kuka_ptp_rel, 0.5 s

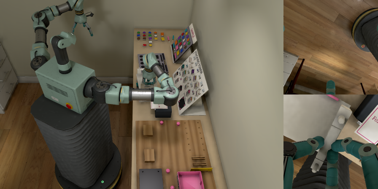R joints 86 68 -79 125 -127 108 -10, 420 -315 197, 15 7 -99, -84 -52 -16, 8, tips 0 -20 146, 8 5 142, -4 6 143. L joints 111 44 -99 76 -119 122 -100, 561 329 309, 0 0 -100, 0 -100 0, 142, tips 0 82 147, 71 -41 147, -71 -41 147. Torso joints 359. Base. Camera -667 -823 1391, 60 31 -74, 48 -88 2

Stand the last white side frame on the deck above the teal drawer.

R: PTP_REL {A1 -1.89, A2 0.12, A3 -0.37, A4 0.23, A5 -0.86, A6 -1.87, A7 0.97}
R: GRIP(19.4)
